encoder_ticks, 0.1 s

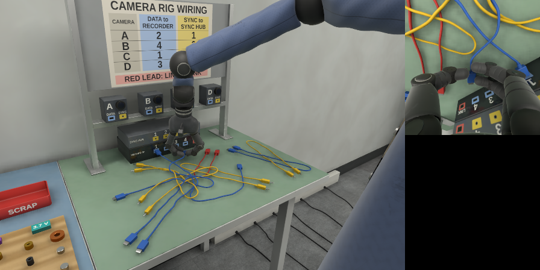R joints 98 19 -122 83 -63 2 104, 900 -112 826, 14 -7 -99, 65 76 3, 6, tips 0 -18 160, 15 6 160, -15 15 160. Torso joints 705. Base. Camera 63 336 1296, 78 -50 -38, -53 -85 2
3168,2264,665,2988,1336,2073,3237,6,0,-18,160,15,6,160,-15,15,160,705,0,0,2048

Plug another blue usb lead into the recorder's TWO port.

3177,2267,664,2995,1332,2079,3240,0,0,-2,149,15,-7,153,-15,2,153,706,0,0,2048
